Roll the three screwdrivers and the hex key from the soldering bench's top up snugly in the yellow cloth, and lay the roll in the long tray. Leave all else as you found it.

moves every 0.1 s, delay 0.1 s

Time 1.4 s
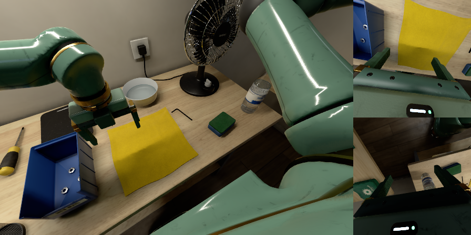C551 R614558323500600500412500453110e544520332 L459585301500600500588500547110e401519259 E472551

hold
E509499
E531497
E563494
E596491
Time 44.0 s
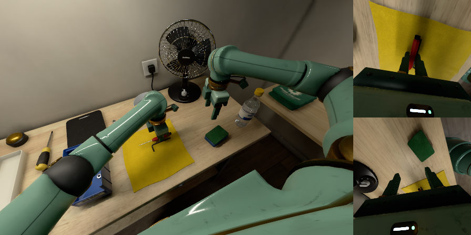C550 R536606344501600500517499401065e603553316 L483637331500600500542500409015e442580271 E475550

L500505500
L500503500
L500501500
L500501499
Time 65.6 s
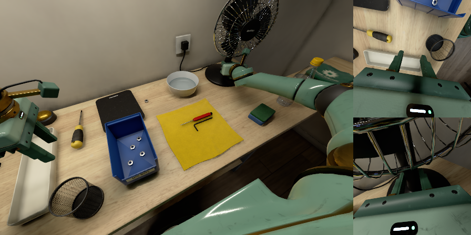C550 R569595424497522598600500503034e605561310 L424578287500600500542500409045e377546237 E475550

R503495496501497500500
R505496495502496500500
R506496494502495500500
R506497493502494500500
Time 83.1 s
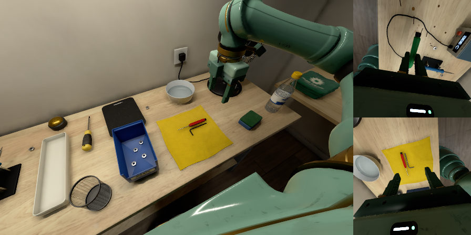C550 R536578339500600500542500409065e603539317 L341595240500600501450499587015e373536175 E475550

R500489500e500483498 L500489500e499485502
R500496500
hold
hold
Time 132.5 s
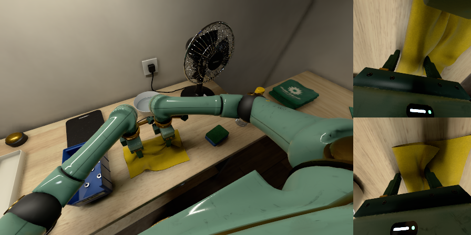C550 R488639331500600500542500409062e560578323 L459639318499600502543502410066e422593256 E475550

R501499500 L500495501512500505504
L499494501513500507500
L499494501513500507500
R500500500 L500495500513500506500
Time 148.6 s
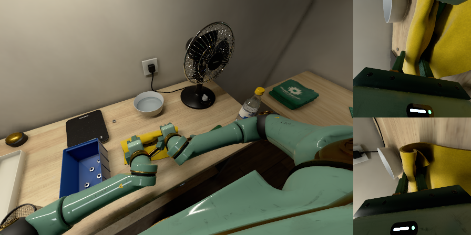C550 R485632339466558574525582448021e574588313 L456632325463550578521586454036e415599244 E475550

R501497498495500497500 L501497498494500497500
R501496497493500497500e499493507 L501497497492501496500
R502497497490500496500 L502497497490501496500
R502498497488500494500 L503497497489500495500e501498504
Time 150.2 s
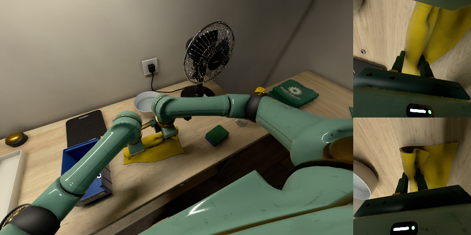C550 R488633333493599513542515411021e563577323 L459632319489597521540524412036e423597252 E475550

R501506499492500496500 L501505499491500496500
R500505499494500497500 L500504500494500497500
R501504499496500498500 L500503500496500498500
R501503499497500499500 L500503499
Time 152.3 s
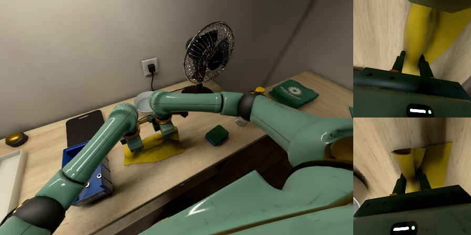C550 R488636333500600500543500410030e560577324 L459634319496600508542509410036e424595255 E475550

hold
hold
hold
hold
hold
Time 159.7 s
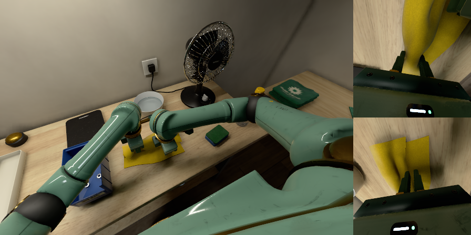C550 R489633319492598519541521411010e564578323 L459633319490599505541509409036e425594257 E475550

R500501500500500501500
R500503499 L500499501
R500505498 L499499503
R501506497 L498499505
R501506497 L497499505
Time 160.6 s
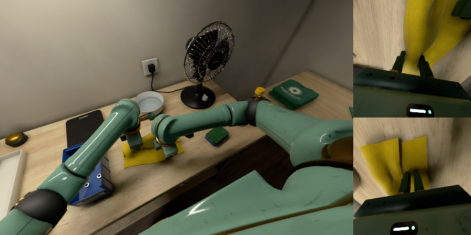C550 R489638318491598519542521412010e565581321 L457633321490599505541509409035e425592258 E475550

hold
hold
hold
hold
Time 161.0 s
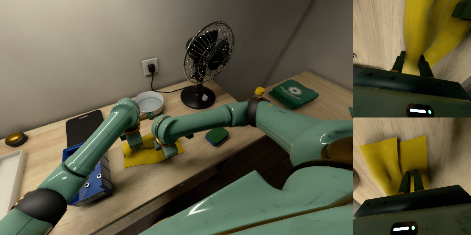C550 R489638318490598519542521412010e565581321 L457633321490599505541509409035e425592258 E475550

R501501499500501499500
R502502499
R501502500
hold
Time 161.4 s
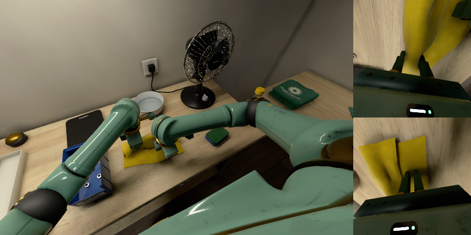C550 R489638317491598519541521411010e565581321 L457633321490599505541509409035e425592258 E475550

R500501500
R500502500499500499506
R500501500498500499500
R501502499496500498507
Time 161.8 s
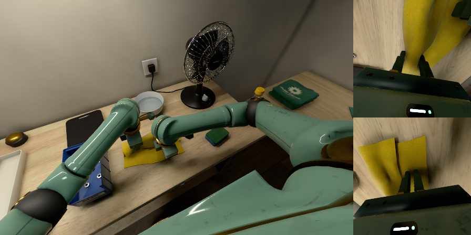C550 R489638318492598518541520411015e564581321 L457633321490599505541509409035e425593258 E475550

R501502498496500498500
R501502498496500498506
R501501498497500498500
R501502498497500499507
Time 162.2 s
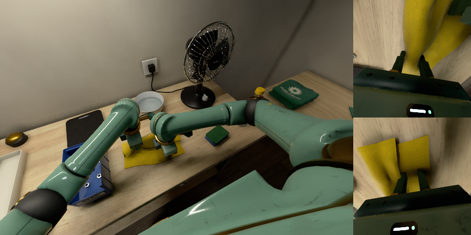C550 R489639318495599512541514410027e563580322 L457633321490599505541509409035e425593258 E475550

R500502498497500499500
R501501498498500499506
R501501498499500499500
R501502499498500499507
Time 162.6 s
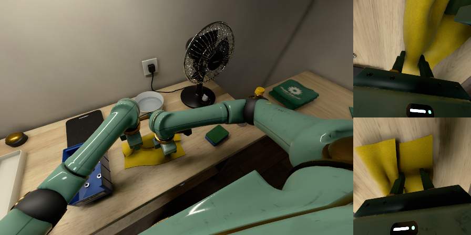C550 R489639317496599509542510410039e563580322 L457633321490599505541509409035e425592258 E475550

hold
R501501498499500499507
hold
R501502498499500500506
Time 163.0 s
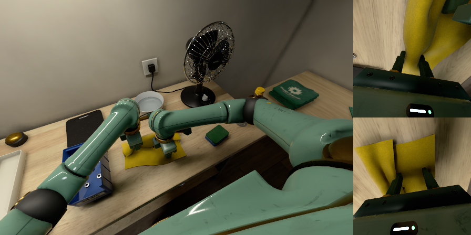C550 R489639317497600507542508409052e563579322 L457633321490599505541509409035e425592258 E475550

hold
R501502499499500499507
hold
R501501498500499500507
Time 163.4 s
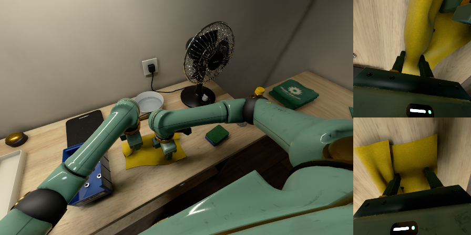C550 R489639317498600506541506409064e562579322 L457633321490599505541509409035e425592258 E475550

R501501498500499500500
R501502498499500500506
L500500500501500500504
R501501498500500500507
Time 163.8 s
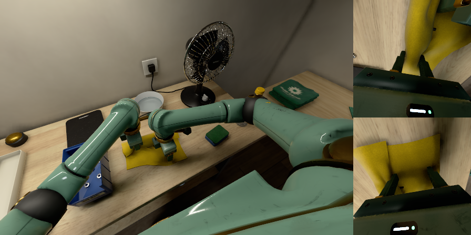C550 R489639317498600505542505409076e563579322 L457633321490599505541509409035e425593258 E475550

R501501498500500499500
hold
hold
hold
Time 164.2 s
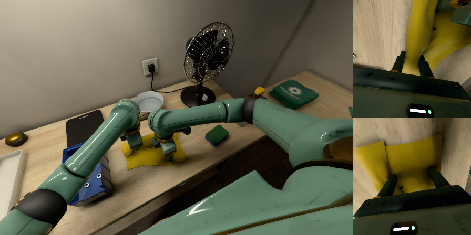C550 R489639316499600504542505409082e562579322 L457633321490599506541509409035e425593258 E475550

hold
hold
hold
hold
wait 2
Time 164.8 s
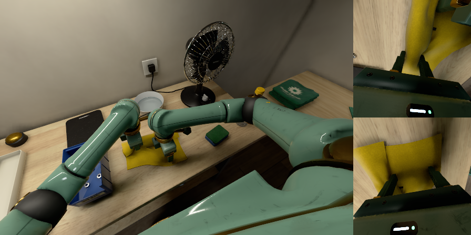C550 R489639316499600504542505409082e562579322 L457633322490599506541509409035e425593258 E475550

hold
hold
hold
hold
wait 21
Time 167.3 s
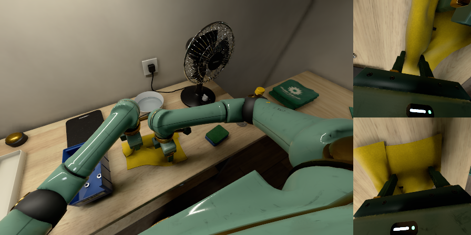C550 R489639316499600504542505409082e562579322 L457633322490599506541509409035e425593258 E475550

R501498498500500500505 L500499499497500498500
R501494496500500500506 L501498498494500497500
R501492493 L501498498491500496500
R501493490500500500506 L501499498489500495500
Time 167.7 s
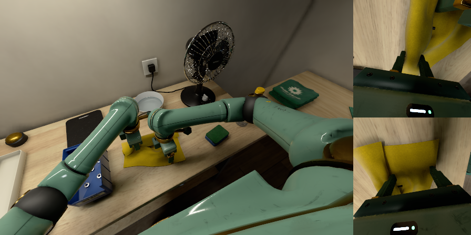C550 R490637315499600504542505409088e562578323 L457633321494600497541500409035e426591260 E475550

R500496484499499500500 L501499498488500494500
R499498479498500500507 L501499498487500493500
R498499476498500499500 L501498498488500494500
R496498475498500499506 L501498498489500495500
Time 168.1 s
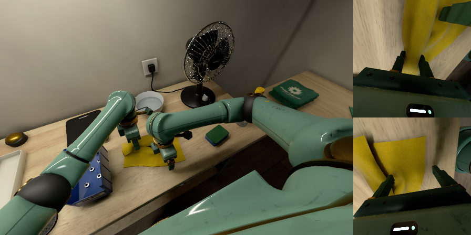C550 R489636306499600502542502409101e560578323 L458633320503598478540479411036e429585265 E475550

R494498478498500499500 L501499499490500495500
R491499482 L500499500493500496500
R487500486 L500499500495500498500e501490507
R485499489 L500498499497500499500
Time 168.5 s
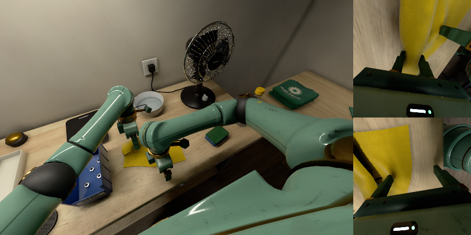C550 R485635298500600501542500409107e553579322 L458633320508594466539466414036e431580270 E475550

R484499490 L500499499499500499500
R482500490 L500499500
R481500489
R480500489
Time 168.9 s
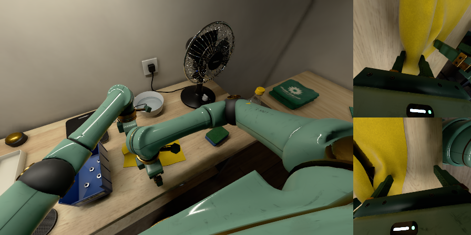C550 R477635294500600500542500409107e544580321 L458632320509593465538464415036e431580270 E475550

R481500490e480504493
R482501491
R485503492
R489506494
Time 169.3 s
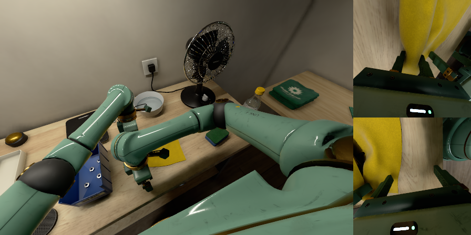C550 R470636290500600500542500409107e536581318 L458632320509593465538465415036e431580270 E475550

R492506496
R495505497
hold
R499500499
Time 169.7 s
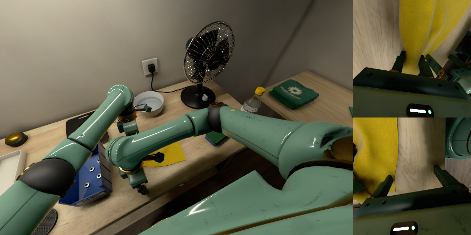C550 R467638289500600500542500409107e534583317 L458632320509593465538465415036e431580270 E475550

hold
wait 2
R501501500
hold
R500501500
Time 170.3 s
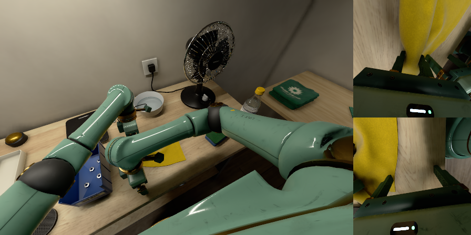C550 R467639289500600500542500409107e534583317 L458632320509593465538465415036e431580270 E475550

R500502500
R500502499
R500502499
R501502498
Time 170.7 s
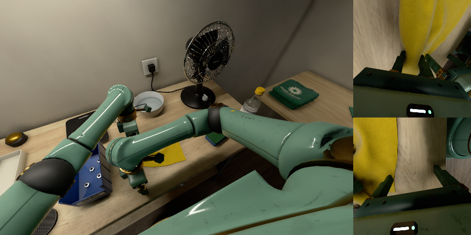C550 R467639289500600501542501409107e534583316 L458632320509593465538465415036e431580270 E475550

R502501497
R502501495
R503501494
R504501493
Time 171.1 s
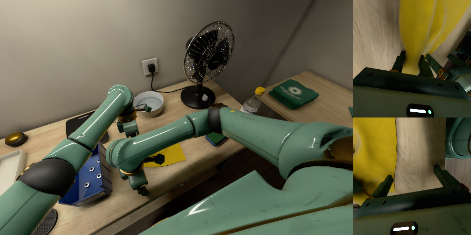C550 R467639288500600501542501409107e534583316 L458632320509593465538465415036e431580270 E475550

R504502492
R504502492
R504501491
R504501491
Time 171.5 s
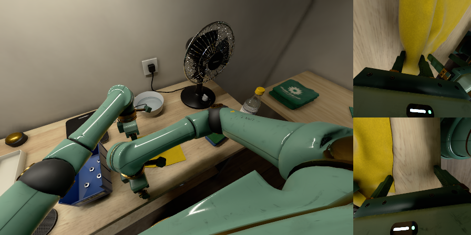C550 R469639286499600502542502409108e534584316 L458633320509593465538464415036e431580270 E475550

R504502491
R504502492
R504501492
R504501491
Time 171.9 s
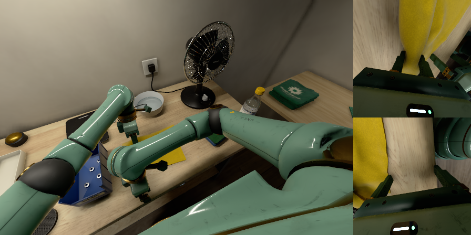C550 R470640283500600502542502409107e534584316 L458632320509593465538465415036e431580270 E475550

R503501492
R503501492
R503500493499500500500
R504501493
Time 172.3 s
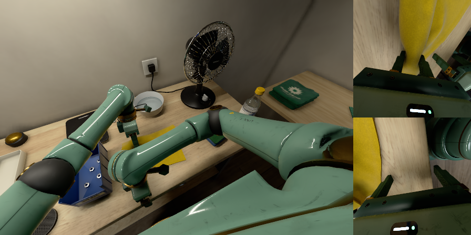C550 R471640280500600501542501409108e534585315 L458632320509593465538465415036e431580270 E475550

R503502494
R503501494
R503501493
R502501495
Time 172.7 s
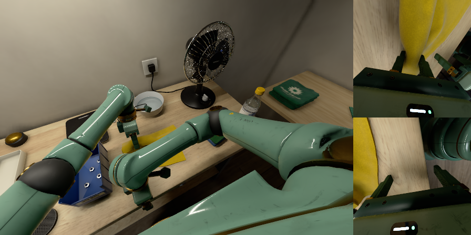C550 R472640278499600501542501409108e534585315 L458632320509593465538465415036e431580270 E475550

R502501496
hold
hold
hold
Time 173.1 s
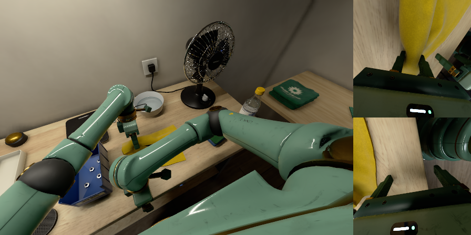C550 R472640277500600501542501409108e534585315 L458632320509593465538465415036e431580270 E475550

R502497499499500499497
R503493500499500499494
R503488503499500500495
R505486505500500500494
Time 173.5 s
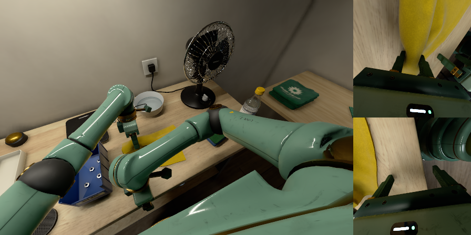C550 R473637277500600500542500409100e534583317 L458632320509593465538465415036e431580270 E475550

R508488508500500500500
R511492510500500500494
R515494512 L500500499502500500500
R517494513500500500494 L500500499503500501500
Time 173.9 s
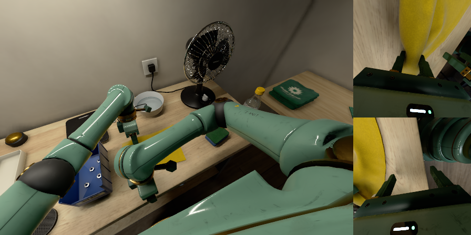C550 R478633282500600500542500409090e540579320 L458632320509594466538466414036e431580269 E475550

R517495514 L500500499505500502500
R517496516500500500494e522497505 L501499499507500502500
R517498517 L500500498509500502500
R518499517500500499494 L501501499510499503500
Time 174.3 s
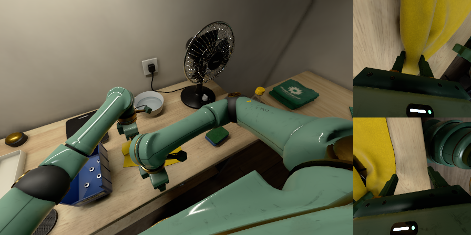C550 R486631289499600500542500409078e550578323 L458633320506597477540476411035e427584266 E475550

R518499517 L501501499510499503500
R517500517500500500494 L501501499510500503500
R516501517 L500502499510500503500
R516501517500500499494 L500502499510500503500
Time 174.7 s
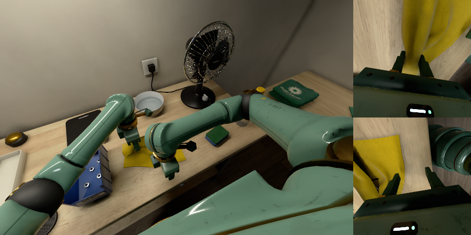C550 R494631297500600500542500409066e561576324 L458633320501600492541492409035e423589261 E475550

R516502516 L500503500510500503500
R515502515500500500494 L500504501509500503500
R513502514e518500496 L500504501508499503500
R510502513500500499494 L501504500507499502500
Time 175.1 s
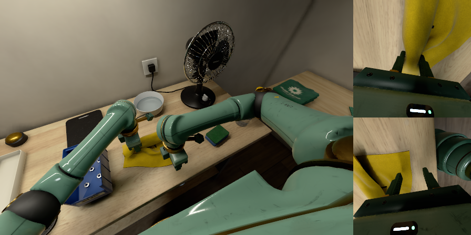C550 R500632304500600500542500409054e570575324 L458635320496600506542507409035e422593257 E475550

R508502510 L500504500505500502500
R505502507500500500494 L499504500504500502500
hold
R501500501500500500494
